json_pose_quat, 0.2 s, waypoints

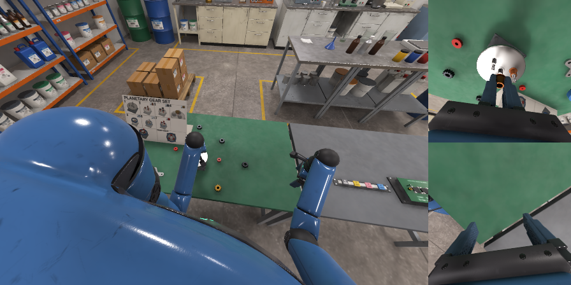R 561 -170 120, 6 6 -100, 100 -2 6, 94. L 396 343 134, 21 23 -95, -73 68 1, 17. Base. Camera 93 38 818, 50 31 -81, 53 -85 0
{"right": {"position": [0.561, -0.170, 0.120], "rotation": [0.001, 0.714, 0.699, 0.042], "gripper": 0.094}, "left": {"position": [0.396, 0.343, 0.134], "rotation": [0.142, -0.391, 0.907, 0.066], "gripper": 0.017}, "base": [0.000, 0.000, 0.000]}

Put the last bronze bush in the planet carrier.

{"right": {"rotation": [-0.002, 0.713, 0.700, 0.042]}, "left": {"position": [0.404, 0.329, 0.130], "rotation": [0.143, -0.388, 0.908, 0.060], "gripper": 0.014}, "base": [0.001, 0.000, 0.000]}
